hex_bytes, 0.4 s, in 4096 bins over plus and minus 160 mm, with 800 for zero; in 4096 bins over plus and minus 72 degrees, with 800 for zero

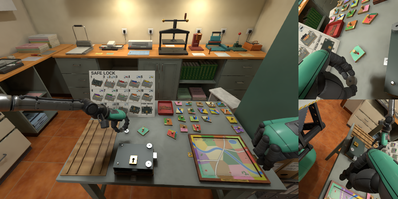R 289 312 155, 0 100 0, -100 0 8, 0, tips 16 63 116, 25 50 126, 5 40 120, -10 41 64, -22 40 57. L -145 502 422, 0 100 1, -79 0 -62, 17, tips 15 -30 124, 24 -62 125, 6 -63 125, -10 -42 56, -22 -42 51. Base. Head 6 34. Camera 1394, 0 60 80, 100 1 0

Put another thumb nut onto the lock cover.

800800800800800800FFF8008008008008008008008008008008008008008008008408177938018026C3FAF800800800800800800800800800800800800800800800800800800800800
